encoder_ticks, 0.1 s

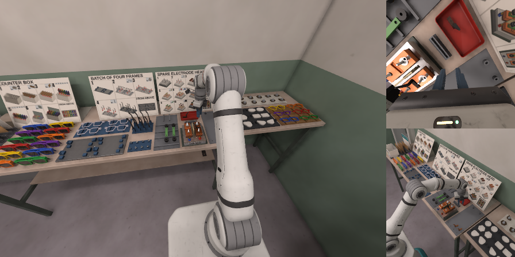R joints 2 37 82 0 61 121, 673 -19 78, 0 0 -100, 83 -55 0, 24. Torso joints 405. Base. Camera 4 136 616, 70 -12 -70, -17 -99 0
2069,2469,2982,2050,2741,3430,24,405,0,0,2048

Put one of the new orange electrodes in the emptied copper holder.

2121,2412,3083,2052,2702,3560,24,405,0,0,2048
